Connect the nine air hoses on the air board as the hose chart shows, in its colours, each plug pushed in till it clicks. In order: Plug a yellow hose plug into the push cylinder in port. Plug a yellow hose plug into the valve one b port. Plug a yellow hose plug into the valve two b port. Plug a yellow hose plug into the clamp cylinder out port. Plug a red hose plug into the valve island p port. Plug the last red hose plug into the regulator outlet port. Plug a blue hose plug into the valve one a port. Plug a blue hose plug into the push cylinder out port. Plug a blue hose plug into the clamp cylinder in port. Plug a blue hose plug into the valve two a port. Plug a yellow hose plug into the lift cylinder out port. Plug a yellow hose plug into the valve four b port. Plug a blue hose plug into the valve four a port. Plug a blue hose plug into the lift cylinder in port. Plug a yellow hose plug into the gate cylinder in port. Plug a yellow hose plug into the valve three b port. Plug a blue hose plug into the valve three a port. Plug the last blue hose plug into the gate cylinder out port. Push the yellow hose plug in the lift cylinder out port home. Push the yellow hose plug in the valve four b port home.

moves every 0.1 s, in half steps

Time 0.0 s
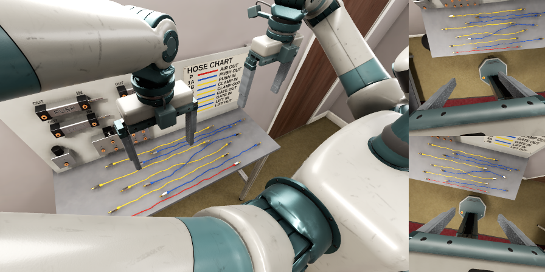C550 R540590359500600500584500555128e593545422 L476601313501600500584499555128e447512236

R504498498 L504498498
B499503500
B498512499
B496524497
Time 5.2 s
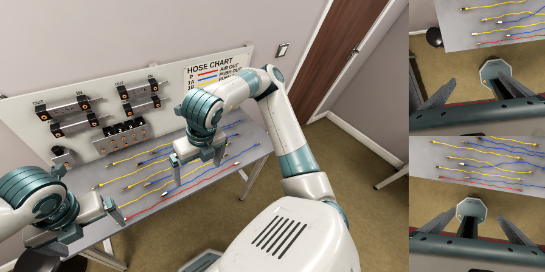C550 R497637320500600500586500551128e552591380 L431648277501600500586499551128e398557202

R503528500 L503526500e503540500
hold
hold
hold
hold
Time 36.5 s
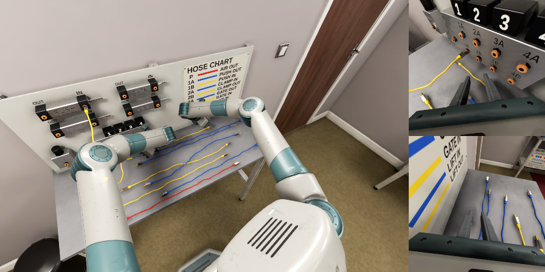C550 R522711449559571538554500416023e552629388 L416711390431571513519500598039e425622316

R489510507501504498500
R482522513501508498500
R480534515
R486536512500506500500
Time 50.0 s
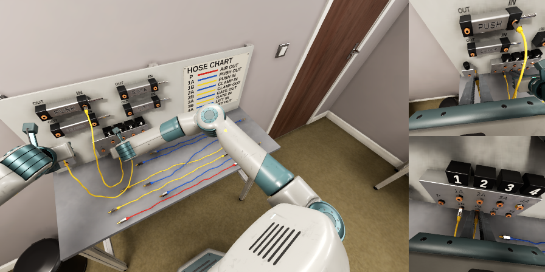C550 R408701392465572560586500550014e509622366 L375651346465571561587500550013e374598224

R497498510503500502513
hold
R505498497
R508492493
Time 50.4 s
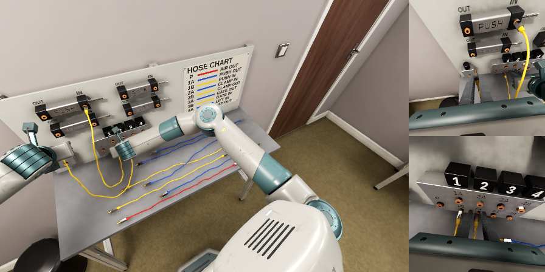C550 R406701394465571561586500550027e509622366 L374651346465571561587500550013e374598224

R514478483 L504496498
R521462468502500501500 L500498503
R531436448 L494500511
R542418434502502501500 L487502520
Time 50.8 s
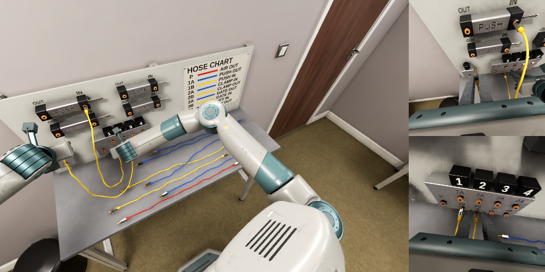C550 R409697390464570561586500550027e511617366 L374651347465571561587500550013e374598224

R559424439500508500500 L475504531
R569444455500514500500 L468508541
R568470475498516499500 L468508543
R556486488498514499500 L474508538
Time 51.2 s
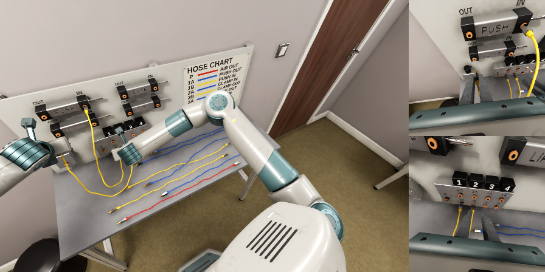C550 R419686382467570563589501546027e516608367 L369652352465571561587500550013e374598229

R535494495498510499500 L484502526
hold
hold
hold
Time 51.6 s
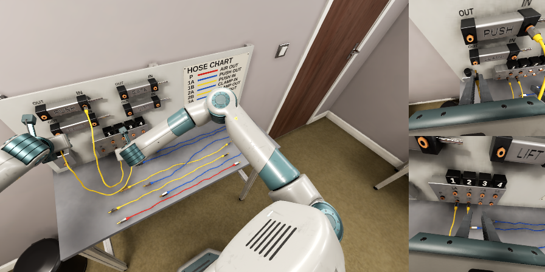C550 R423686381470570564591500542027e517607368 L367653356465571561587500550013e374599231

hold
hold
L498496512
L494494523e506494525
